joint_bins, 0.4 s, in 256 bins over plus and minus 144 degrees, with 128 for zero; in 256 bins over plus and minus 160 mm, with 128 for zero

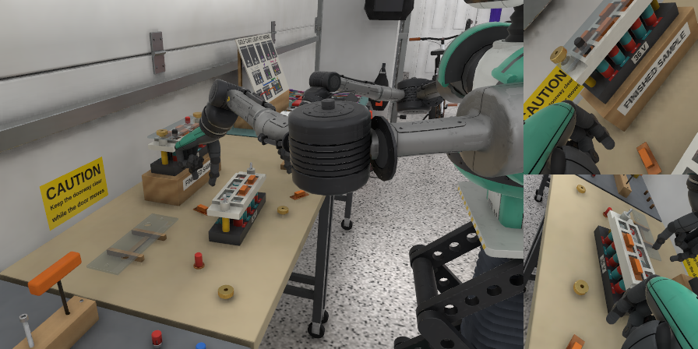R joints 44 60 -39 122 76 -67 -9, 438 -150 936, 0 0 -100, 55 84 0, 22, tips 15 21 124, 15 73 125, 7 43 74, -10 41 65, -22 40 58. L joints 90 24 -86 79 63 -60 37, 622 7 949, -1 0 -100, -92 39 1, 23, tips 15 -20 125, 15 -73 125, 6 -43 74, -10 -40 66, -22 -39 59. Torso joints 258. Base. Camera 278 766 1298, 24 -89 -38, -96 -27 0

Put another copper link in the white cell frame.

124 131 128 130 125 132 130 58 128 128 128 128 128 128 128 128 128 128 128 128 128 127 129 127 126 126 125 127 131 129 60 128 128 128 128 128 128 128 128 128 128 128 128 128 128 128 128 128 128 128
